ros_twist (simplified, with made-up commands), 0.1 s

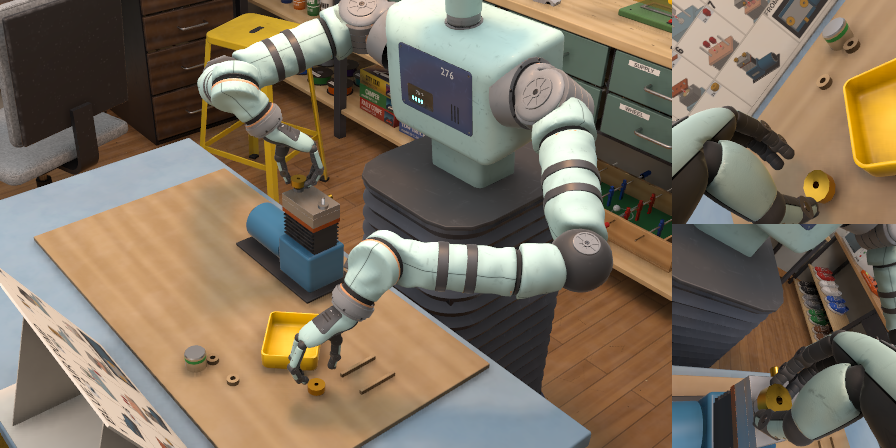R 400 -30 1003, 0 0 -100, -74 67 0, 21, tips 14 23 104, 18 57 105, 3 56 105. L 573 244 860, 0 0 -100, -98 18 0, 38, tips 12 -14 105, 17 -65 106, 3 -65 105. Base. Camera 1161 1010 1767, -53 -65 -55, -78 63 1

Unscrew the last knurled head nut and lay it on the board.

right_twist: {linear: {x: -0.004, y: 0.007, z: -0.001}, angular: {x: -0.04, y: -0.02, z: -0.15}}
right_gripper: {position: 0.019}
right_thumb: {thumb_x: 0.019, thumb_y: -0.041, thumb_z: 0.010}
right_index: {index_x: 0.001, index_y: 0.030, index_z: 0.000}
right_middle: {middle_x: 0.001, middle_y: 0.021, middle_z: 0.000}
left_twist: {linear: {x: 0.000, y: 0.003, z: -0.001}, angular: {x: 0.00, y: 0.00, z: 0.00}}
left_gripper: {position: 0.038}
left_thumb: {thumb_x: 0.000, thumb_y: 0.000, thumb_z: 0.000}
left_index: {index_x: 0.000, index_y: 0.000, index_z: 0.000}
left_middle: {middle_x: 0.000, middle_y: 0.000, middle_z: 0.000}
cmd_vel: {linear: {x: 0.000, y: 0.000}, angular: {z: 0.00}}
